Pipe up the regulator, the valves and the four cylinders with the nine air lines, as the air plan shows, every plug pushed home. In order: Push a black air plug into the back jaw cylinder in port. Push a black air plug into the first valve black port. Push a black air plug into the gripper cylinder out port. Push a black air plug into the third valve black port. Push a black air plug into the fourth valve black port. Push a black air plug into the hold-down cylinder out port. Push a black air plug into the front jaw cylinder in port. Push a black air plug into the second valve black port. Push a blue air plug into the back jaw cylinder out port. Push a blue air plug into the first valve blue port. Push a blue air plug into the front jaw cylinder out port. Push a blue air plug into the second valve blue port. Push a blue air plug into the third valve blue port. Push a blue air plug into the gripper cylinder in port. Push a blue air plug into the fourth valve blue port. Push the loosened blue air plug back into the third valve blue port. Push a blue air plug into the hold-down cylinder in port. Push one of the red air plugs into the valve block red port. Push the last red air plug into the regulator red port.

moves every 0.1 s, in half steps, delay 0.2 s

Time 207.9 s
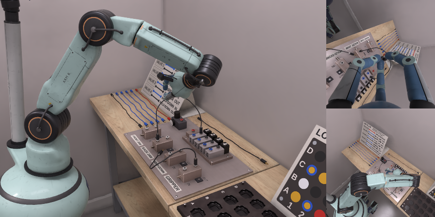C526 R502614523455557568557459572009t500492647i518510647m492504647e451547496

hold
hold
hold
R503502492500492498500t500486500i502501500m488507500
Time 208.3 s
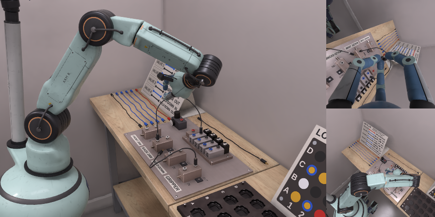C526 R502614523455557568557459572009t500492647i518510647m492504647e451547496

R506502481500484496500t500484500i505503500m485509500
R507506471497476494500t500483500m486508500
R508510467497470494500
R508514465497468494500t500496500
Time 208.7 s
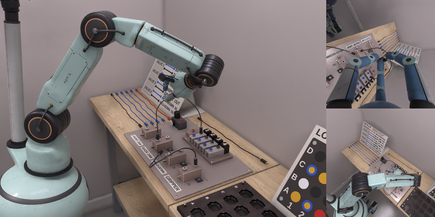C526 R503614520451559564550459576027t500480647i520512647m482510647e454549495

R508518465495466492500
R504522467495466492500
R503526470497466492500
R503530470497468492500
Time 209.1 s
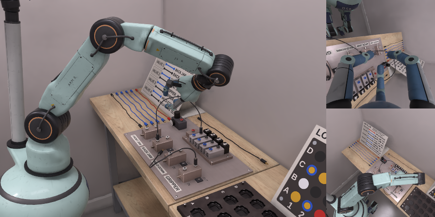C526 R504618511439563547525459588037t500473647i523513647m477513647e460554495

R503532470495468492500
R503536470495466492500
R501536470495466492500
R497536470495468491500
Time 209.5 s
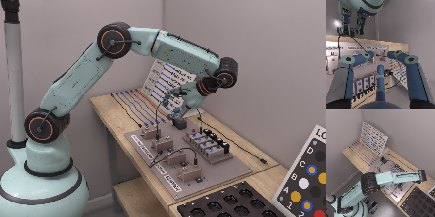C526 R505624504434567532504460592037t500473647i523513647m477513647e464557496

R495538472495468491500
R493542473495466492500
R493542475495466492500
R491542475497466492500
